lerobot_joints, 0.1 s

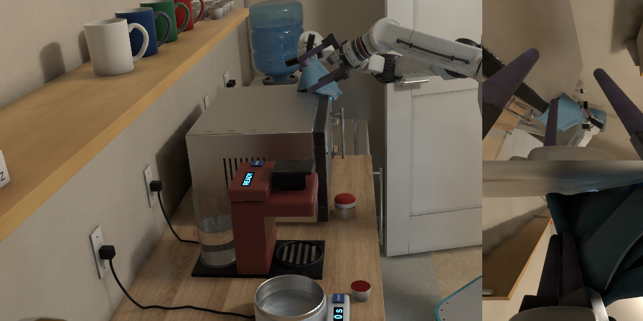R joints 144 110 60 103 124 68 60, 553 -498 362, 71 70 -10, -55 45 -70, 8. L joints 101 2 101 74 66 52 96, 679 -321 387, 44 -76 -47, 23 -41 88, 100. Torso joints 779. Camera 1713 889 793, -49 -78 -38, -82 56 -10
{"right_j1.pos": 144.1, "right_j2.pos": 110.3, "right_j3.pos": 59.9, "right_j4.pos": 102.6, "right_j5.pos": 124.0, "right_j6.pos": 67.6, "right_j7.pos": 60.2, "right_grip.pos": 7, "left_j1.pos": 101.1, "left_j2.pos": 2.0, "left_j3.pos": 101.3, "left_j4.pos": 74.1, "left_j5.pos": 65.9, "left_j6.pos": 51.5, "left_j7.pos": 96.3, "left_grip.pos": 87, "t1.pos": 779.4}

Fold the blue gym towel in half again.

{"right_j1.pos": 143.3, "right_j2.pos": 112.5, "right_j3.pos": 60.7, "right_j4.pos": 104.5, "right_j5.pos": 123.0, "right_j6.pos": 68.2, "right_j7.pos": 60.1, "right_grip.pos": 4, "left_j1.pos": 101.1, "left_j2.pos": 2.0, "left_j3.pos": 101.3, "left_j4.pos": 74.1, "left_j5.pos": 65.9, "left_j6.pos": 51.5, "left_j7.pos": 96.3, "left_grip.pos": 87, "t1.pos": 779.4}
